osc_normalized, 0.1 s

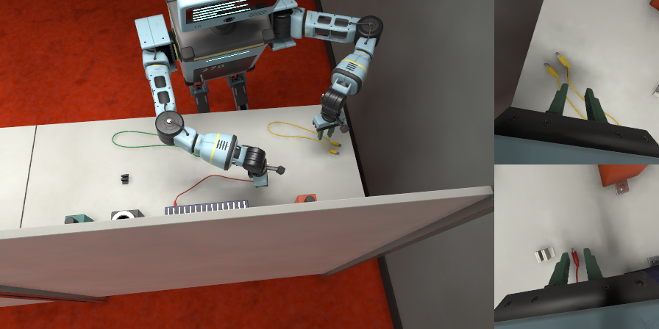R 592 21 50, 7 24 -97, 96 -27 0, 27. L 494 308 97, 17 0 -99, 0 -100 0, 32. Base. Camera 1028 -226 1341, -37 14 -92, 30 95 3

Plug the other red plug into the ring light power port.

[-0.015, -0.019, -0.025, 0.000, 0.000, 0.021, 0.50, 0.000, 0.000, 0.000, 0.000, 0.000, 0.000, 0.41, 0.000, 0.000, 0.000]
